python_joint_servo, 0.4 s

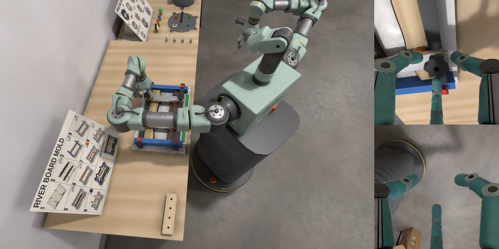R joints 121 76 -110 132 -115 113 -56, 334 -354 170, 0 1 -100, -29 -96 -1, 64, tips 0 -40 147, 35 20 147, -35 20 146. L joints 91 54 -91 106 -125 108 82, 478 296 101, 0 0 -100, 42 91 0, 50, tips 0 33 147, 28 -16 146, -29 -16 147. Torso joints 374. Base. Camera -154 519 1002, 34 -27 -90, -65 -76 -1
right.servo_j([2.105, 1.327, -1.916, 2.296, -2.009, 1.970, -0.974])
right.gripper.move(0.064)
right.move_thumb(0.000, -0.040, 0.147)
right.move_index(0.035, 0.020, 0.147)
right.move_middle(-0.035, 0.020, 0.146)
left.servo_j([1.584, 0.949, -1.586, 1.848, -2.173, 1.894, 1.430])
left.gripper.move(0.050)
left.move_thumb(0.000, 0.033, 0.147)
left.move_index(0.028, -0.016, 0.146)
left.move_middle(-0.029, -0.016, 0.147)
torso.move(0.374)
base.move(0.000, 0.000, 0.000)

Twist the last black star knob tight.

right.servo_j([2.101, 1.327, -1.918, 2.297, -2.010, 1.966, -0.972])
right.move_thumb(0.000, -0.041, 0.146)
right.move_middle(-0.035, 0.020, 0.147)
left.servo_j([1.506, 0.948, -1.477, 1.853, -2.249, 1.977, 2.291])
left.move_index(0.029, -0.017, 0.147)
torso.move(0.375)
